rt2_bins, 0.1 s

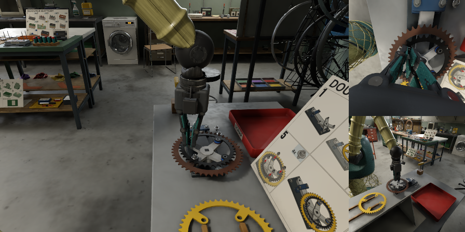R 531 -480 966, -1 0 -100, 36 -93 0, 8. Base. Camera 75 -714 1312, 74 47 -48, 53 -85 0

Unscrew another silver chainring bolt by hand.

0 130 127 128 128 128 172 242 128 128 128
